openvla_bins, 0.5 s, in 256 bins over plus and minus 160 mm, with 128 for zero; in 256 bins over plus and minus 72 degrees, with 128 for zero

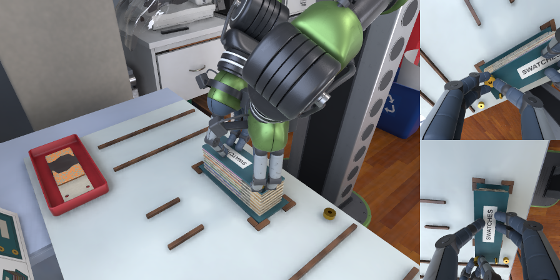R 38 11 571, 3 80 60, 69 -45 57, 16, tips 0 -17 144, 12 16 146, -12 16 146. L 86 66 492, 2 80 60, -1 -60 80, 2, tips 0 14 144, 12 -7 146, -12 -4 145. Base. Camera 446, -3 -80 -60

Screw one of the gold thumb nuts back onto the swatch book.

128 128 128 128 128 128 36 128 128 128 128 128 128 128 128 128 128 129 128 129 130 129 0 128 137 132 128 120 131 128 122 131 128 128 128
